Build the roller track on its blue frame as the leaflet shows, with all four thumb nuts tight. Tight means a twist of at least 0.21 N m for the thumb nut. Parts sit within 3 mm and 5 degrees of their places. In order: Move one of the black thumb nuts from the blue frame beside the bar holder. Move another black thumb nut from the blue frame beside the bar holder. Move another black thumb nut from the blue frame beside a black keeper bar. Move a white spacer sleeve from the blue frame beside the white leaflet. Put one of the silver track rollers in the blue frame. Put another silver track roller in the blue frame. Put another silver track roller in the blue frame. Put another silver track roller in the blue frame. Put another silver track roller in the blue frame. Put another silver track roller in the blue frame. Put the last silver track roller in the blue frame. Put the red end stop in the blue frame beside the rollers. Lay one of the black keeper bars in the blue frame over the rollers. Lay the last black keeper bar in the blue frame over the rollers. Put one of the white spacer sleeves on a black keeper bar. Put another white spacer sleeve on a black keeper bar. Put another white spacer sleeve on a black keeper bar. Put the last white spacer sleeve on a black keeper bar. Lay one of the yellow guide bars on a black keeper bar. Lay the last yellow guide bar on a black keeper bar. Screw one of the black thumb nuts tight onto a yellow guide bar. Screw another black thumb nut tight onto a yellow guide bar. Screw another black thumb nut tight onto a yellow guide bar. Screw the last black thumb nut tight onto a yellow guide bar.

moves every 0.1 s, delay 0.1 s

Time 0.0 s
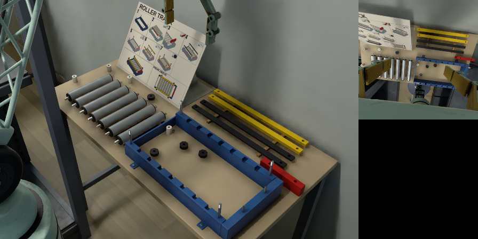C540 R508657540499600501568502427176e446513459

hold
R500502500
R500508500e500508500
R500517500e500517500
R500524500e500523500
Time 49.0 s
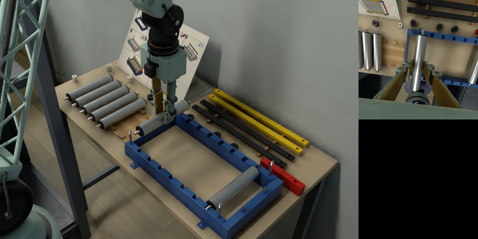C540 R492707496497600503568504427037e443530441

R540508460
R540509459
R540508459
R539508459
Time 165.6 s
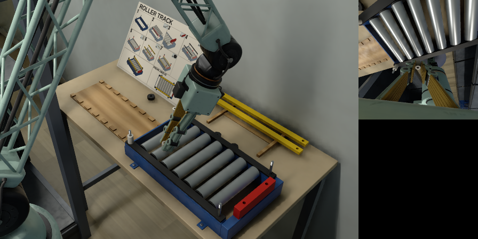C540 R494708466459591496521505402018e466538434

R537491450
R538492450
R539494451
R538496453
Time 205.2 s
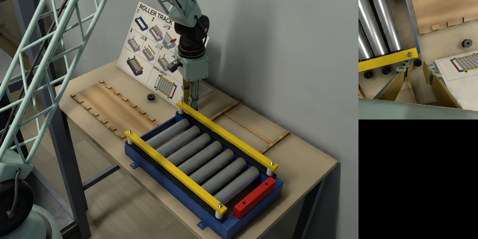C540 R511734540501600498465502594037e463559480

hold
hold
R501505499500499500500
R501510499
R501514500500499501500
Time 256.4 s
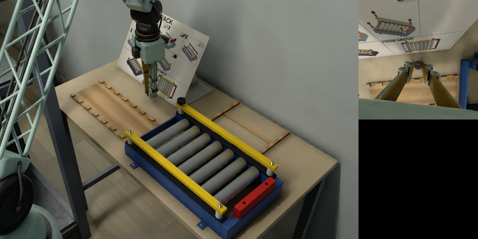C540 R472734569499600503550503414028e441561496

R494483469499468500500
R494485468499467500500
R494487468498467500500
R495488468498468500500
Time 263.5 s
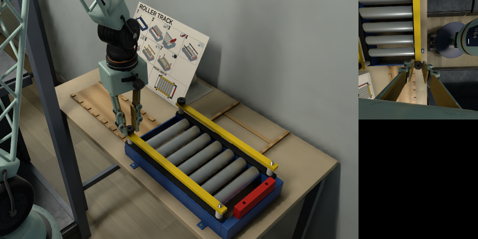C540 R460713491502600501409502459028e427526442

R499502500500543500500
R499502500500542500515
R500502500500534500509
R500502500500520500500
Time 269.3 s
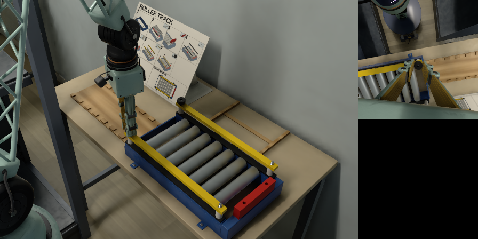C540 R460713491501600499466502594029e427526442

R500500500500543500500
R500499500500543500500
R500499500500542500500
R500499499500542500500
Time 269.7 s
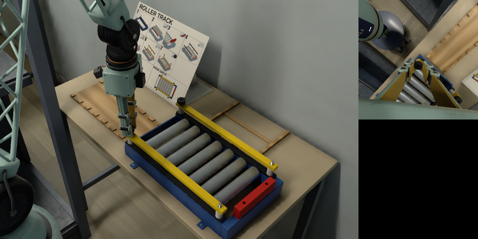C540 R460713491500600498528502596029e427526442

R500500499500542500500
R500500499500542500500
R499500499500542500500
R499500499500542500500
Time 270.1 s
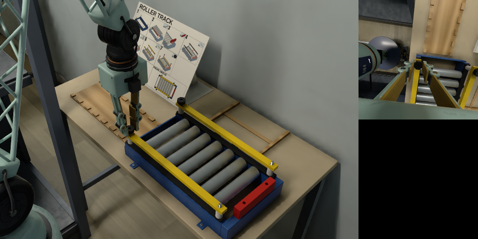C540 R460713492499600499583501556029e427526442

R499500499500543501500
R499500498500542501500
R499500498500542501500
R499500498500542501500
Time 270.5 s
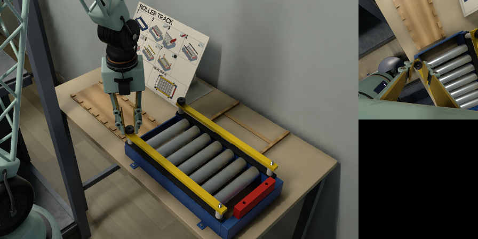C540 R460713492499600501600501497029e427526442

R499500499499543501500
R499500499499543501500
R499500498499542501500
R499500498500542501500
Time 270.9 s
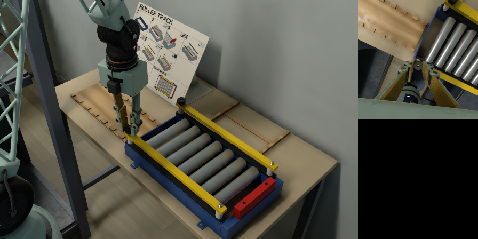C540 R460714492499600501579502439029e427526442

R499500499500542501500
R499500499500542501500
R499500499500542501500
R499500499500543501500
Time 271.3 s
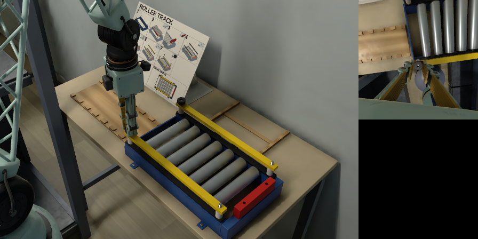C540 R460714492500600502530502405029e427526442

R499500499500543501500
R499500500500542501500
R499500500500542501500
R499500500500542501500
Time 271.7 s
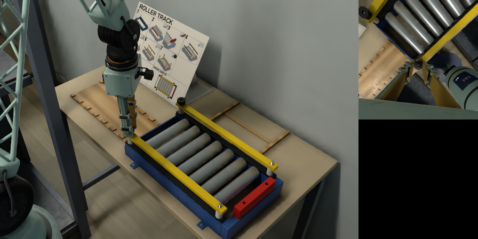C540 R460714492500600502476502403029e427526442

R499500500500542500500
R499500500500542500500
R499500500500542501500
R499500500501542501500
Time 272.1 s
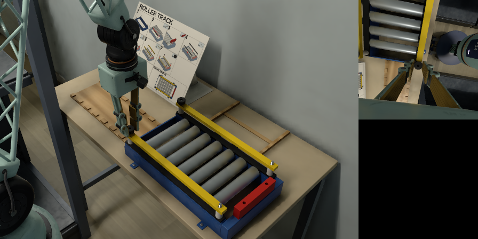C540 R460714491502600501424502435029e427526442

R499501501501543500500
R499501501500542500500
R500500501500542501500
R500501501500538501515
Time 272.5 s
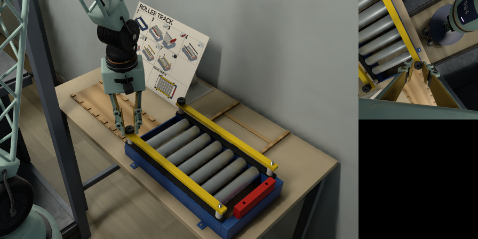C540 R460714491502600501400502492029e427526442

R500501500500525500509
R500501500500512500500
R499500500
hold
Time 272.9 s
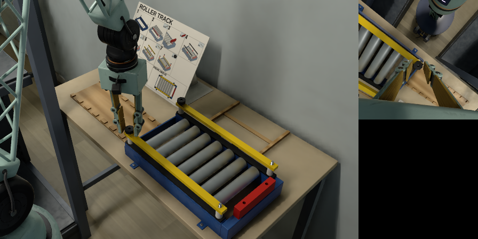C540 R460714491502600500405502531044e428526443

hold
hold
hold
hold
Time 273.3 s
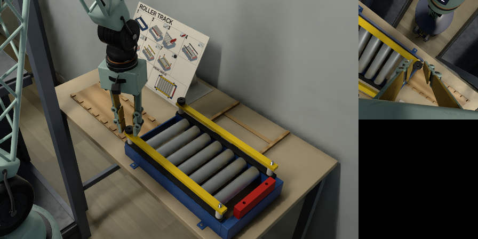C540 R460714491502600500405502531038e427526443

R500500500500483500500
R500500500500466500500
R500500500500459500500
R500500500500458500500
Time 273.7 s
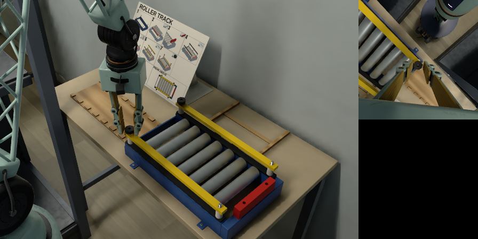C540 R460714491502600500400502500038e427526443

R501500500500458500500
R501500500500458500500
R500501500500458500500
R500501500500458500500
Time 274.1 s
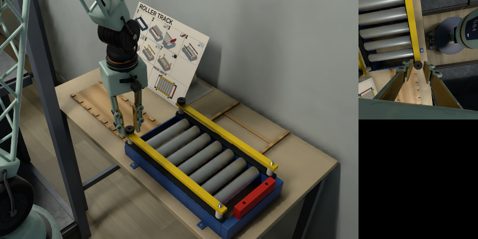C540 R460714491501600501418502442038e428526443

R500500500500459500500
R500499500500459500500
R500499500500458500500
R500500500500458500500
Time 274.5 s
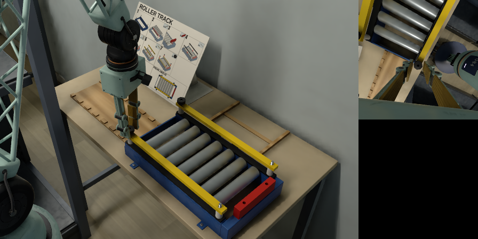C540 R460714491500600502466502406038e428526442

R500500500500458500500
R499500500500458500500
R500500500500459500500
R500500500500459500500
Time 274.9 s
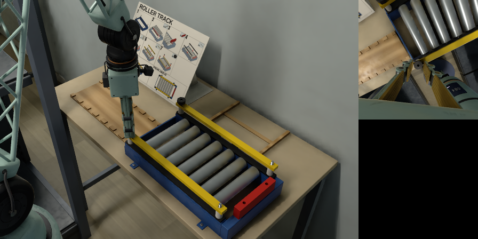C540 R460714492499600502527502404038e428526442

R500500500500458500500
R500500500500458500500
R500500500500459500500
R500500500500459500500
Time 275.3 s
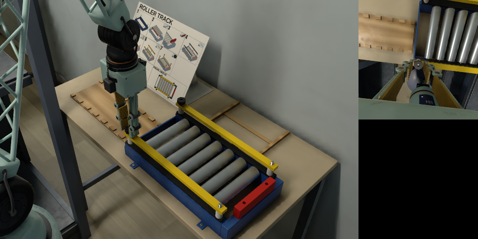C540 R460714492498600501572502431038e428526442

R500500500500458500500
R500500500500458500500
R500500500500458500500
R500500500500458500500
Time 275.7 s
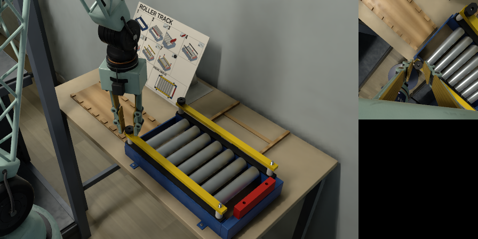C540 R460714492498600500600502493038e428526443

R500500500500459500500
R500500500500458500500
R500500500501458500500
R500500500501458500500
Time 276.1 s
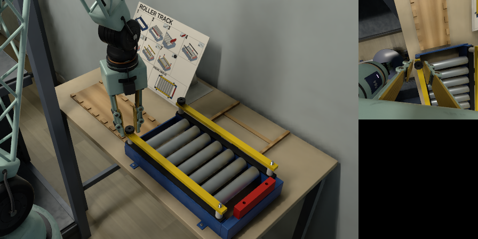C540 R460714491498600499589502545038e428526443

R500499500500459500500
R500499500500459499500
R501500500500458499500
R500500500500458500500
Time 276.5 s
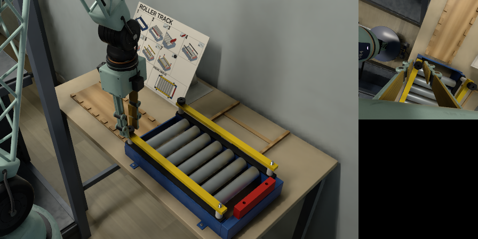C540 R460714491499600499547502588038e427526442

R500501501500458500500
R500500500500459500500
R500500500500459500500
R500500500500458500487
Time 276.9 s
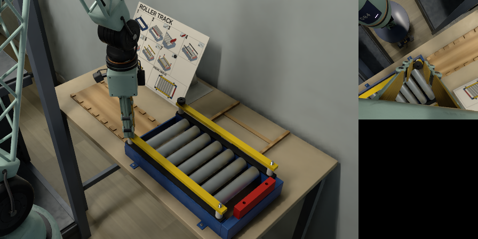C540 R460714491500600498480502598038e428526442

R500500500500467500500
R500500500500481500500
R500500500500492500500
hold
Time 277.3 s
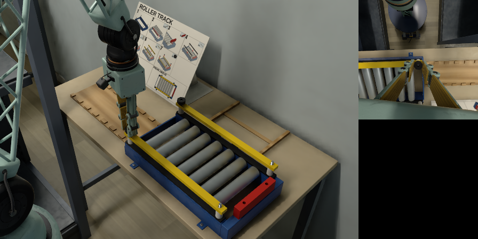C540 R460714491501600499443502582029e428526443

hold
R500500500500501500495
hold
hold
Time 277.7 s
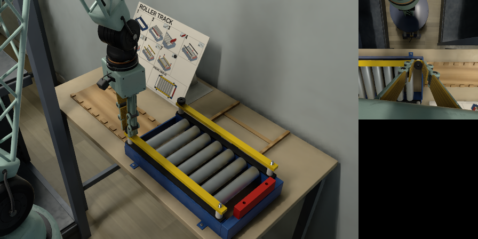C540 R460714491501600499443502582029e428526443

R500500500500517500500
R500500500500534500500
R500500500500542500500
R500500500500541500500
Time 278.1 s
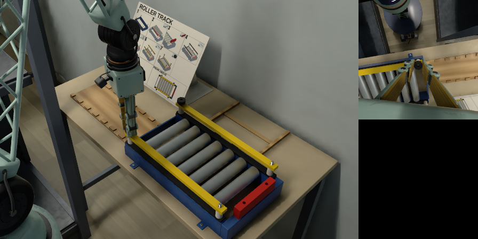C540 R460714491501600498464502593029e428526443

R500500500500541500500
R500500500500542500500
R500500500500542500500
R500500500500542500500
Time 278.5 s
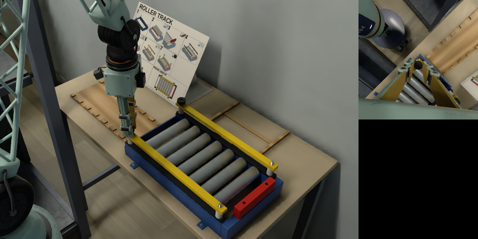C540 R460714491500600498524502597029e428526443

R500500500500542500500
R500500499500542500500
R499500499500541500500
R499500499500541500500
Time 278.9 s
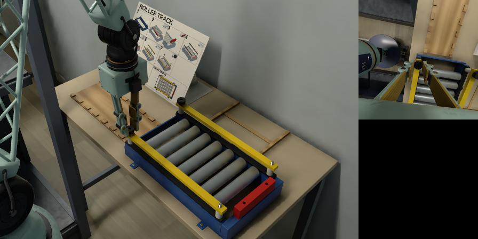C540 R460714491499600499576502565029e428526442

R499500499500542500500
R500500499500542501500
R500500499500542501500
R500500499500541500500
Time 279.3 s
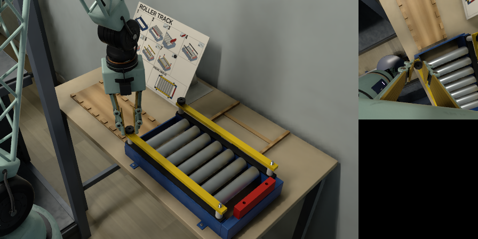C540 R460714492498600500599502510029e428526443

R499500499500541500500
R499500499500542500500
R499500499500542500500
R499500499499542501500
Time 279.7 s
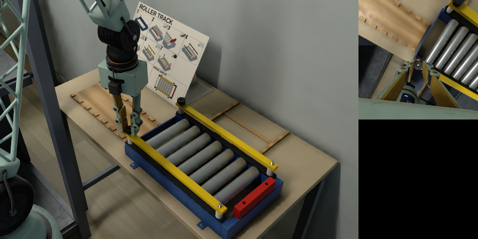C540 R460714492499600501587502451029e427526442

R499500499500541501500
R499500499500541501500
R499500499500542501500
R499500499500542501500
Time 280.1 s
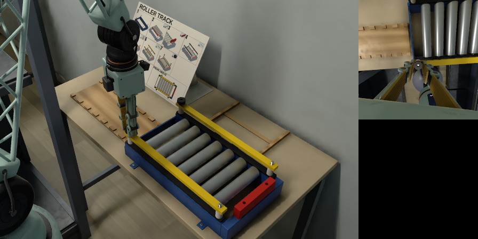C540 R460714492499600502544502410029e428526442

R499500499500542501500
R499500500500542501500
R499499500500542501500
R499499500500542501500
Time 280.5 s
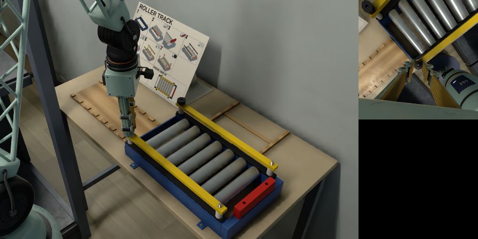C540 R460714492500600502476502403029e428526443

R499499500500541501500
R499500500500541500500
R499500500500542500500
R499500500500542501500
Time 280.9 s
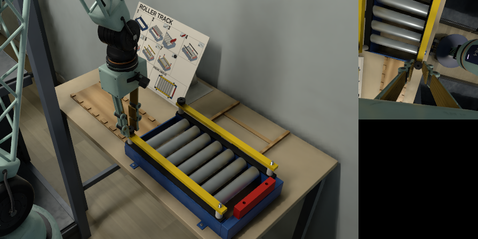C540 R460714491501600502431502428029e428526443

R499500500501541501500
R499500500500542500500
R499500500500542500500
R499500500500541501514
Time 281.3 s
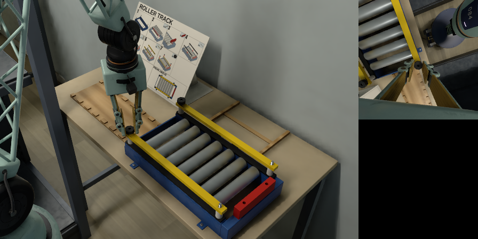C540 R460714491502600501402502481029e428526443

R500500500501533501509
R500500500500519500500
R500500500500508500500
hold
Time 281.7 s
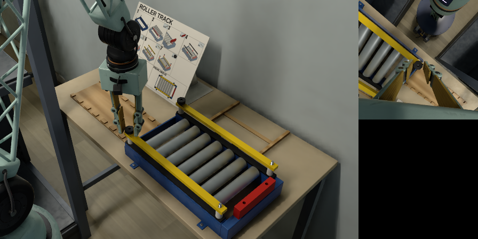C540 R460714491502600500404502528038e428527443

R500500500
hold
hold
hold
R500500500500483500500
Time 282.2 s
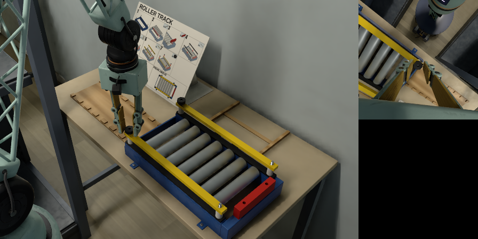C540 R460714491501600500404501530038e428527443

R500500500500467500500
R500500500500459500500
R500500500500458500500
R500500500500458500500
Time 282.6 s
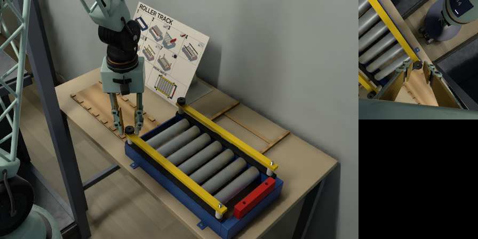C540 R460714491501600501401501484038e428527443

R500500500500459500500
R500500500500459500500
R500500500500459500500
R500500500501459500500
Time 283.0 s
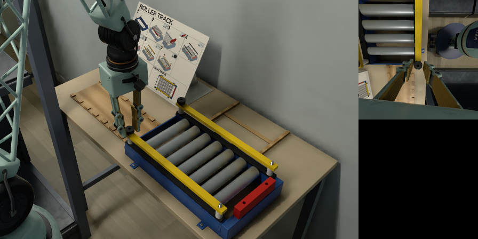C540 R460714491501600501428501431038e428527443

R500500500501459500500
R501500500500459500500
R501500500500459499500
R500500500500459500500
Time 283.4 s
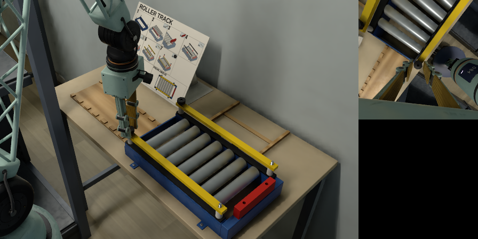C540 R460714492500600502473502404038e428527443

R499499500500459500500
R500500501500459500500
R500500500500459500500
R500501500500459500500
